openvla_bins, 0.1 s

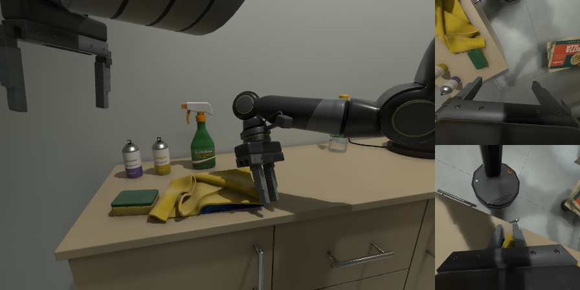R 113 114 470, 18 97 -18, -79 3 -61, 22. L -224 -65 319, -11 96 25, -38 19 -91, 110. Camera 286, -4 -96 -29

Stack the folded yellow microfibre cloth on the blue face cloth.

128 125 128 128 128 128 52 128 128 128 128 128 128 255
